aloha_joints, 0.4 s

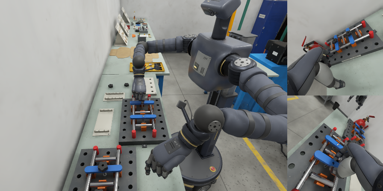R joints 79 30 -82 104 83 -58 -4, 482 22 960, 0 0 -100, 24 97 0, 9, tips 15 30 124, 15 64 126, 7 45 63, -10 43 56, -22 42 51. L joints 69 79 -58 96 77 -66 17, 552 466 1032, 0 0 -100, -100 0 0, 54, tips 15 0 124, 15 -94 126, 6 -43 74, -10 -40 66, -22 -39 59. Torso joints 686. Base. Camera 698 717 1504, -25 -78 -57, -95 30 1
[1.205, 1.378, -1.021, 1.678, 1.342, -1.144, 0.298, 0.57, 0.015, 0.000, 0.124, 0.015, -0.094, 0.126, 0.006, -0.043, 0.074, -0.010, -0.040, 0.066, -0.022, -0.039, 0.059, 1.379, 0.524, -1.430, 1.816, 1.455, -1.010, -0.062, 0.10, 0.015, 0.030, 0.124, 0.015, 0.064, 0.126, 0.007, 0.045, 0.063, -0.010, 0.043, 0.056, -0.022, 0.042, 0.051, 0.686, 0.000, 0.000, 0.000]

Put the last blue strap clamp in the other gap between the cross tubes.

[1.205, 1.379, -1.021, 1.679, 1.343, -1.143, 0.298, 0.56, 0.015, 0.000, 0.124, 0.015, -0.095, 0.126, 0.006, -0.044, 0.074, -0.010, -0.040, 0.066, -0.021, -0.039, 0.059, 1.369, 0.523, -1.434, 1.814, 1.445, -1.002, -0.064, 0.00, 0.016, 0.045, 0.120, 0.017, 0.048, 0.121, 0.007, 0.045, 0.063, -0.010, 0.044, 0.055, -0.021, 0.042, 0.051, 0.686, 0.000, 0.000, 0.000]
